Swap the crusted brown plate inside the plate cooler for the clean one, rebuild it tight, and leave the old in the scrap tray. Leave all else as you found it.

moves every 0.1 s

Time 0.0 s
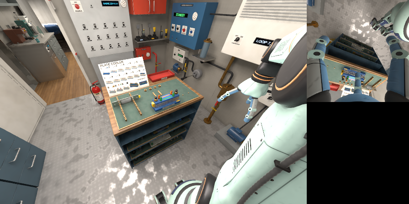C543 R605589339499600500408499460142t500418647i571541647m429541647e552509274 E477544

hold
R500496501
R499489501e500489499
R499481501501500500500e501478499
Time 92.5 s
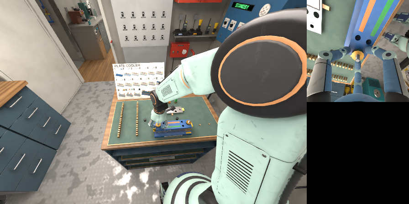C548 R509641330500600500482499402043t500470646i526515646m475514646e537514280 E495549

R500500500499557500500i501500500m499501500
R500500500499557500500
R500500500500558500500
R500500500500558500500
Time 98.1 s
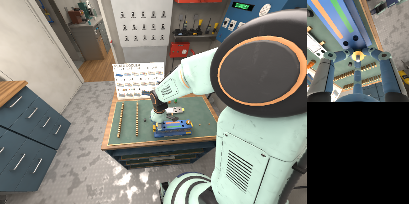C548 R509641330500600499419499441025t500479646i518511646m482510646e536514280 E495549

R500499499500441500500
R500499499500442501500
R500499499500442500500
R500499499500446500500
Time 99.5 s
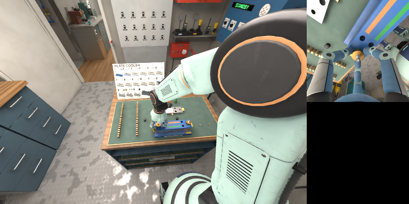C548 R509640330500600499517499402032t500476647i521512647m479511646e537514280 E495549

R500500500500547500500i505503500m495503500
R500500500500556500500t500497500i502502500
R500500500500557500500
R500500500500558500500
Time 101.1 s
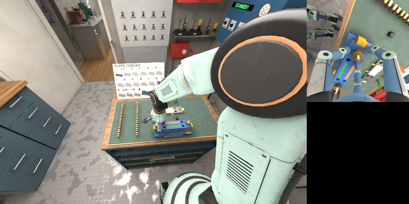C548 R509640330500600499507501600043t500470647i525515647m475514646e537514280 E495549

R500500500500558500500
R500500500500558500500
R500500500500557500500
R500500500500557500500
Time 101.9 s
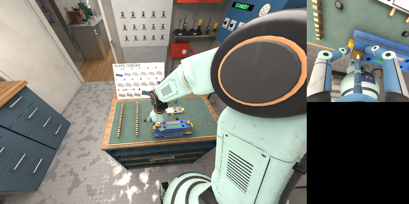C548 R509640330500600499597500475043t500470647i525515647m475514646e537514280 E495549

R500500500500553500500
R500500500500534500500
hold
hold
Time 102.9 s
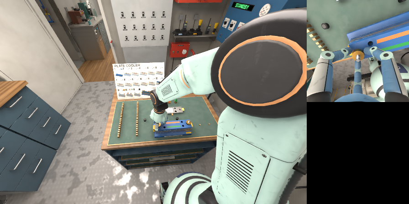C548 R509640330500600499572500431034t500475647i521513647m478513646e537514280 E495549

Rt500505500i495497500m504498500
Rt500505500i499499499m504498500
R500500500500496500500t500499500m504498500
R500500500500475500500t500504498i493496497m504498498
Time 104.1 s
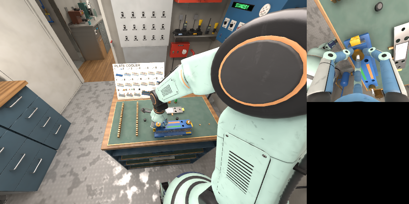C548 R509640330500600500562500579025t500480646i518511646m482510646e537514280 E495549

R500499501500441500500
R500500501500442500500
R499499500500442500500
R499499500500441500500
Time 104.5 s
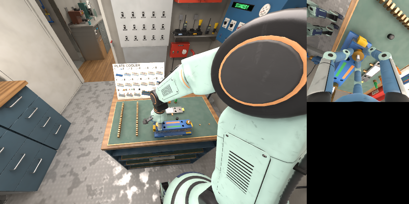C548 R509640330500600499478501598025t500480646i518511646m482510646e537514280 E495549

R499499500500441500500
R499499500500442500500
R499499500500442500500
R499499500500442500500
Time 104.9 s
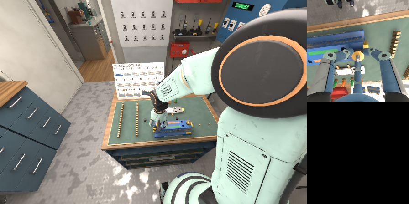C548 R509640330500600499411500545025t500479646i518511646m482510646e537514279 E495549

R499499500500442500500
R499499500500442500500
R499499500500442500500
R499499499500441501500
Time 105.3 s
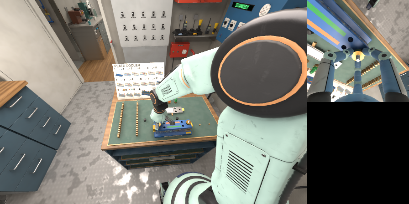C548 R509640330500600499408500460025t500479646i518511646m482510646e537514280 E495549

R499499499500442501500
R500499499501442500500
R500499499501441500500
R500499499500441500500
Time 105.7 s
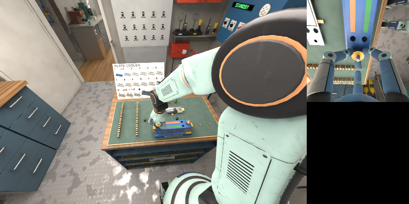C548 R509640330500600499472499404025t500479646i518511646m482510646e537514279 E495549

R500499499500446500500
R500499499500466500500
hold
R500499499500498500500
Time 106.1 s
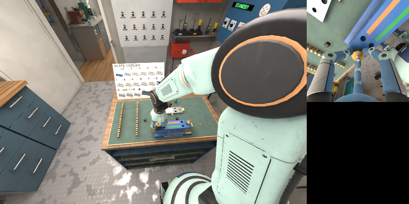C548 R509640330500600499524499403025t500479646i518511646m482510646e537514279 E495549

hold
Rt500513494i485490492m515493492
R500499500500501500500t500504498i495496498m505497498
R500499500500502500500t500499500i501501500m499500500
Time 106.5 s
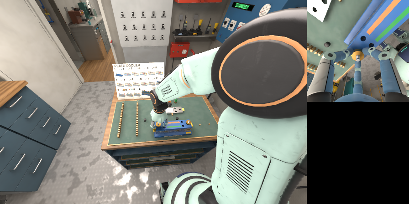C548 R509640330500600499524499403027t500478646i519511647m482511646e537514279 E495549

R500500500500504500500t500497500i502502500m497502500
R500500500500509500500t500496500i504503500m496502500
R500500500500528500500t500493500i506504500m493504500
R500500500500547500500i505503500m495503501
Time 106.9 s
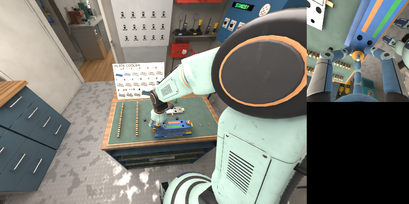C548 R509640330500600499493499400039t500472647i524514647m476514646e537514279 E495549

R500500500500556500500i503501500
R500500500500558500500t500499500
R500500500500558500500
R500500500499558500500
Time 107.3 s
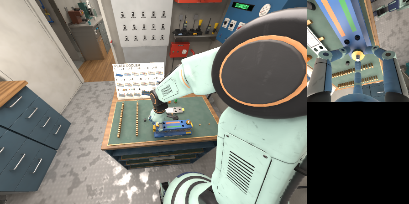C548 R509640330500600499420500441043t500470647i526515647m475515647e537514279 E495549

R500500500499557500500
R500500500500557500500
R500500500500558500500
R500500500500557500500
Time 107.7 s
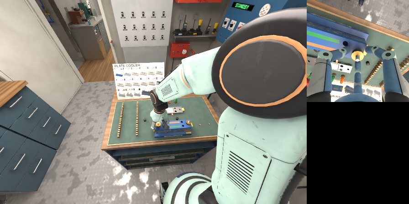C548 R509640330500600499403500523043t500470647i526515647m475515647e537514279 E495549

R500500500500558500500
R500500500500557500500
R500500500500557500500
R500500500500557500500
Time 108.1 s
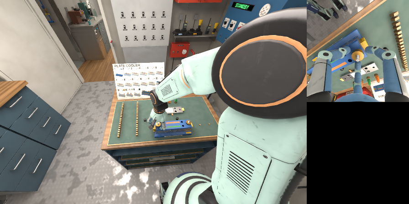C548 R509640330500600500455500589043t500470647i526515647m475515647e537514279 E495549

R500500500500557500500
R500500500500558500500
R500500500500558500500
R500500500500558501500
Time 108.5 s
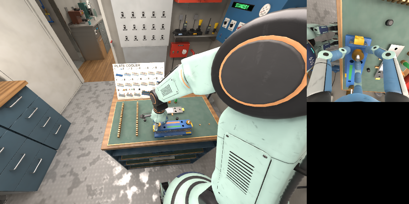C548 R509640330500600499540500592043t500470647i526515647m475515647e537514279 E495549

R500500500500558501500
R501500500500557500500
R500500500500558500500
R500500500500557500500
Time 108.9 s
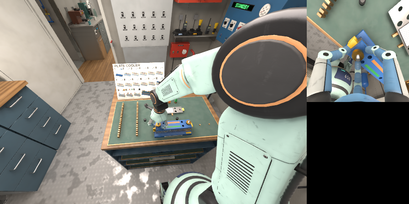C548 R509640330500600500596500529043t500470647i526515647m475515647e537514279 E495549

R500500500499557500500
R500500500499558500500
R500500500500558500500
R500500500500553500500
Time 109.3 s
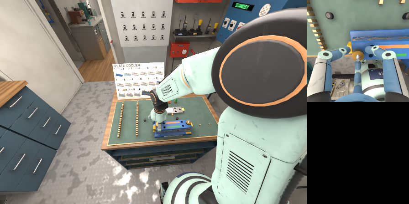C548 R509640330500600499585500447043t500470647i526515647m475515647e537514279 E495549

R500500500500533500500
hold
hold
hold
R500500500500500500500t500505500i495497500m505497500
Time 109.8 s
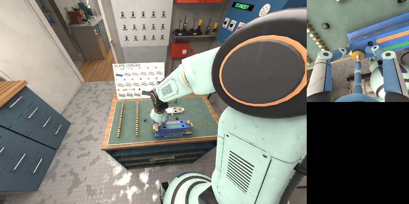C548 R509640330499600499572500431043t500470647i526515647m475515647e537514279 E495549

hold
Rt500505500i495497500m505497500
Rt500505500i495497500m505497500
Rt500505500i495497500m505497500
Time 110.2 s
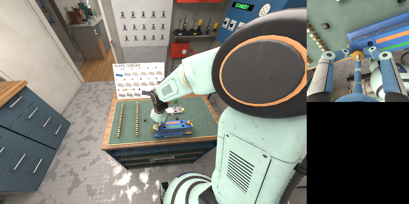C548 R509640330499600499572500431031t500476647i520511647m480512647e537514279 E495549

Rt500505500i497499500m501499500
Rt500504498i494497497m506497497
Rt500509496i486492493m514492493
Rt500515492i480488488m521488488
Rt500516492i479488487m522488487
R500500500500487500500i480488488m521488488
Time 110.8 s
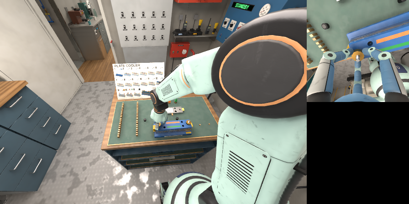C548 R509640330499600499572500431025t500479646i518510646m482510646e537514280 E495549

R500499500500464500500
R500499500500449500500m521489488
R500499500501444500500
R500499500501443500500
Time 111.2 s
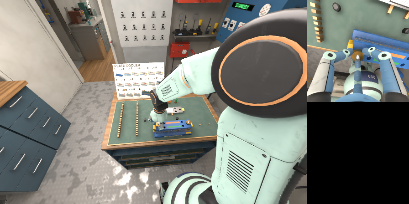C548 R509640330500600499600500491025t500479646i518510646m482510646e537514279 E495549

R500499500500443500500
R500499500500443500500
R500499500500443500500
R500499500500443500500
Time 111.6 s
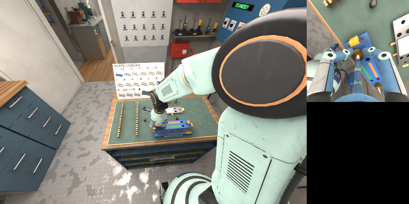C548 R509640330500600499579500561025t500479646i518510646m482510646e537514279 E495549

R500499500500443500500
R500499500500443501500
R500499500500443501500
R500499500500444500500
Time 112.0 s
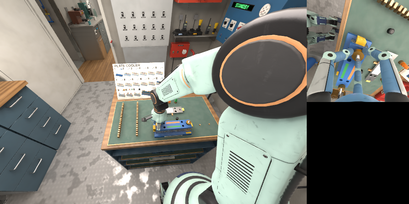C548 R509640330499600499495501600025t500479646i518510646m482510646e537514279 E495549

R499499500501444500500
R499498500500444500500
R500498500500442500500
R499499500500443500500
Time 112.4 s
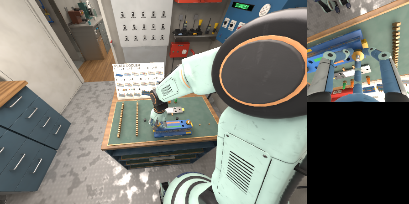C548 R509640330500600499421500562025t500479646i518510646m482510646e537514279 E495549

R499498500500443500500
R500498500500444500500
R500498500500444501500
R499498500500443501500
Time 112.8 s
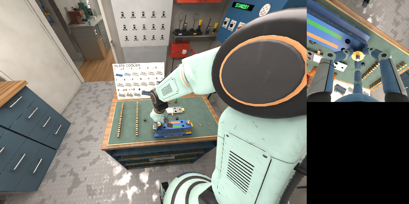C548 R509640330499600499402499481025t500479646i518510646m482510646e537514279 E495549

R499498499501443500500
R500498499501443500500
R500498499500444500500
R500500500500444500500
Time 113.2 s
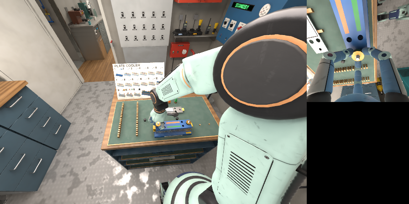C548 R509639330500600499450499413025t500479646i519509646m483511646e537513279 E495549

R500500500500443500500i479490489m519488489
R500500500500455500500
R500500500500478500500
hold
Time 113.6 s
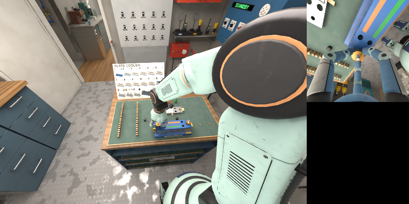C548 R509639330500600499509499400025t500479646i518510646m482510646e537514279 E495549

hold
R500493500
R500487500
R500484500
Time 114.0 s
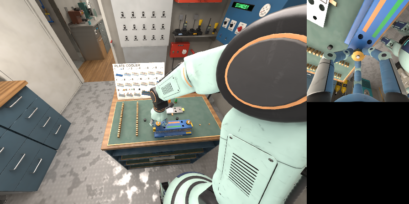C548 R509637330500600499509499400025t500479646i518510646m482510646e538513277 E495549

R500483500
R500483500
R500484501500501500500
R498486504500509500500
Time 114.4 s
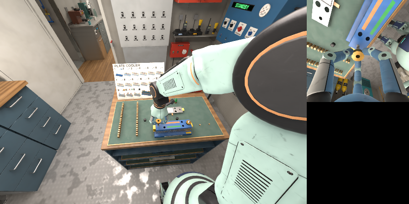C548 R509629330500600499509499400025t500479646i518510646m482510646e540511273 E495549

R495489508500520500500
R491494514500533500500
R488498518500543500500
R487500520500547500500
